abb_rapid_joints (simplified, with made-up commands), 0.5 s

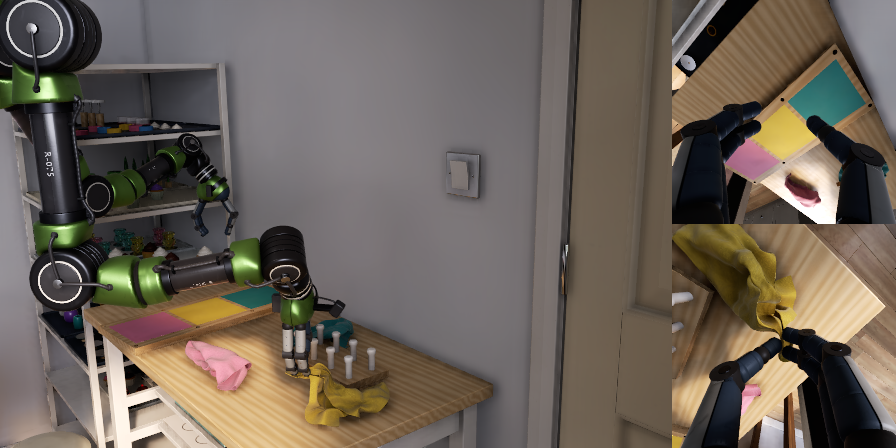R joints 37 -7 107 39 -89 106, 406 -374 884, 1 0 -100, -76 -65 -1, 0, tips 0 -11 146, 12 6 147, -12 4 147. L joints 21 23 86 -145 89 -59, 617 354 979, 0 0 -100, 72 -69 0, 50, tips 0 34 145, 12 -33 146, -12 -33 146. Torso joints 721. Base. Camera -204 -1303 1383, 59 78 -21, 80 -60 -3
T_ROB_R: MoveAbsJ [36.6,-7.3,107.1,39.1,-88.9,106.0], v10, fine, tool0;
T_ROB_R: g_MoveTo 0.0;
T_ROB_R: Set_thumb [0.0,-10.8,145.8];
T_ROB_R: Set_index [11.5,6.2,147.2];
T_ROB_R: Set_middle [-11.5,4.2,147.2];
T_ROB_L: MoveAbsJ [20.7,22.7,85.7,-144.5,88.6,-59.0], v10, fine, tool0;
T_ROB_L: g_MoveTo 49.6;
T_ROB_L: Set_thumb [0.0,33.9,145.4];
T_ROB_L: Set_index [11.5,-32.8,146.4];
T_ROB_L: Set_middle [-11.5,-32.8,146.3];
Set_torso [721.1];
Set_base [0.0,0.0,0.0];

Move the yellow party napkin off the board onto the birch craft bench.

T_ROB_R: MoveAbsJ [33.1,-16.9,105.3,39.6,-80.6,98.5], v200, fine, tool0;
T_ROB_R: Set_thumb [0.0,23.5,123.3];
T_ROB_R: Set_index [11.5,-21.3,130.8];
T_ROB_R: Set_middle [-11.5,-24.0,129.8];
T_ROB_L: MoveAbsJ [23.7,22.7,86.2,-143.1,91.5,-62.1], v50, fine, tool0;
T_ROB_L: g_MoveTo 50.1;
T_ROB_L: Set_thumb [0.0,34.1,145.0];
T_ROB_L: Set_index [11.5,-33.1,146.4];
T_ROB_L: Set_middle [-11.5,-33.2,146.4];
